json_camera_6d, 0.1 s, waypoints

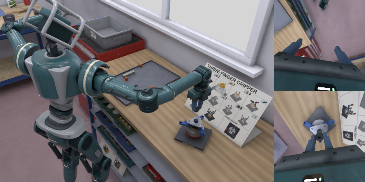R 304 85 1268, 1 80 60, 87 -30 39, 26. L -487 -291 1627, 1 80 60, -100 -1 4, 110. Base. Camera 1023, -1 -80 -60
{"right": {"position": [0.304, 0.085, 1.268], "rotation": [-0.494, -0.520, 0.697, 0.870, -0.301, 0.391], "gripper": 0.026}, "left": {"position": [-0.487, -0.291, 1.627], "rotation": [-0.035, 0.601, -0.798, -0.999, -0.012, 0.035], "gripper": 0.110}, "base": [0.000, 0.000, 0.000]}

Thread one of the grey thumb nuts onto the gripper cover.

{"right": {"position": [0.322, 0.112, 1.245], "rotation": [-0.496, -0.514, 0.700, 0.868, -0.303, 0.392], "gripper": 0.000}, "left": {"position": [-0.487, -0.290, 1.627], "rotation": [-0.035, 0.601, -0.799, -0.999, -0.012, 0.035], "gripper": 0.110}, "base": [0.000, 0.000, 0.000]}
